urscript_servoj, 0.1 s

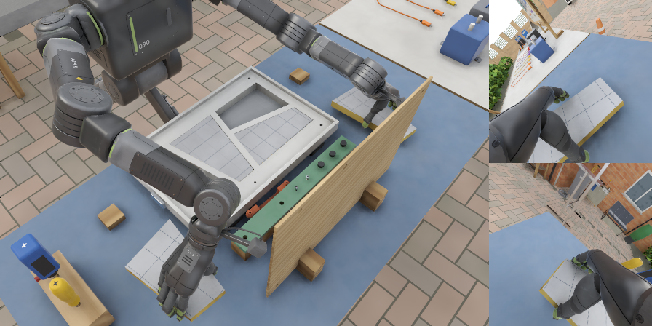R joints 107 24 -122 47 -100 85 -75, 666 -373 113, 0 -1 -100, 13 -99 1, 93, tips 15 -9 124, 21 100 126, 4 98 125, -13 98 121, -28 96 107. L joints 67 24 -40 59 9 -106 89, 635 374 41, 0 0 -100, -14 -99 0, 96, tips 15 16 120, 21 -110 122, 4 -111 123, -12 -112 119, -28 -108 99. Torso joints 225. Base. Camera 925 -498 904, -42 43 -80, 71 70 0
servoj([1.8642, 0.4177, -2.1312, 0.8172, -1.7514, 1.4914, -1.3044]) # right
rq_move(9) # right
set_thumb([0.015, -0.009, 0.124]) # right
set_index([0.021, 0.100, 0.126]) # right
set_middle([0.004, 0.098, 0.125]) # right
set_ring([-0.013, 0.098, 0.121]) # right
set_little([-0.028, 0.096, 0.107]) # right
servoj([1.1626, 0.4210, -0.6958, 1.0213, 0.1506, -1.8448, 1.5589]) # left
rq_move(0) # left
set_thumb([0.015, 0.016, 0.120]) # left
set_index([0.021, -0.110, 0.122]) # left
set_middle([0.004, -0.111, 0.123]) # left
set_ring([-0.012, -0.112, 0.119]) # left
set_little([-0.028, -0.108, 0.099]) # left
set_torso([0.225])
set_base([0.000, 0.000, 0.0000])

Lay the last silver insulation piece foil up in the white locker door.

servoj([1.9592, 0.5084, -2.1275, 1.0725, -1.7144, 1.6545, -1.0600]) # right
rq_move(50) # right
set_thumb([0.015, 0.013, 0.127]) # right
set_index([0.021, 0.091, 0.128]) # right
set_middle([0.005, 0.088, 0.125]) # right
set_ring([-0.012, 0.092, 0.122]) # right
servoj([1.1623, 0.4204, -0.6958, 1.0209, 0.1496, -1.8439, 1.5600]) # left
set_thumb([0.015, 0.016, 0.121]) # left
